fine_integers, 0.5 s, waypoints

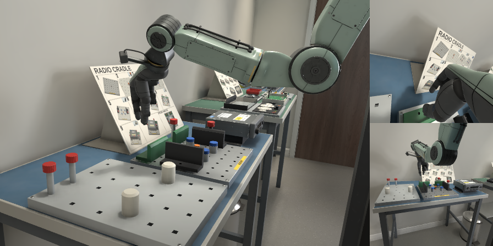R 469 -428 958, -1 -1 -100, -2 -100 1, 19, tips 19 29 148, 20 83 150, 8 52 90, -13 48 80. Base. Camera 737 384 1157, -44 -87 -24, -90 44 5
46881,-42819,95771,31348,-307,-150,1906,1915,2936,14826,2019,8279,14996,777,5225,8972,-1340,4815,7971,0,0,0

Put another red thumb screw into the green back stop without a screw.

64133,-32016,95528,30087,9017,-21,1930,1904,2914,14827,1997,8237,14994,763,5223,9039,-1342,4815,7960,9,0,6
